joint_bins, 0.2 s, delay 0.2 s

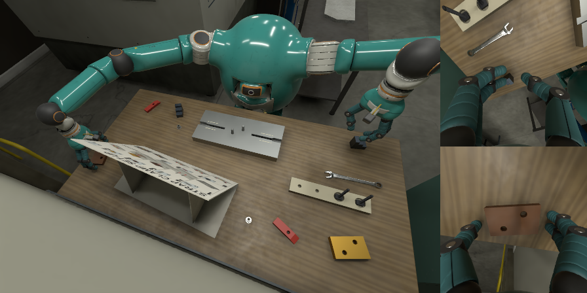R joints 104 79 -72 53 96 -93 -15, 595 -515 21, 0 0 -100, 97 24 0, 110, tips 0 -64 145, 12 63 147, -12 63 147. L joints 146 116 -89 125 -62 107 -77, 335 371 159, 0 -1 -100, -50 -87 0, 24, tips 0 21 145, 12 -20 147, -12 -20 146. Torso joints 380. Base. Camera 789 146 660, -48 -26 -84, -34 94 -9

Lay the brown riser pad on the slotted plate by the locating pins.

128 128 128 128 128 128 128 218 128 130 128 128 127 128 128 127 128 128 128 128 128 128 128 128 48 128 128 128 128 128 128 128 128 128 128 128 128 128
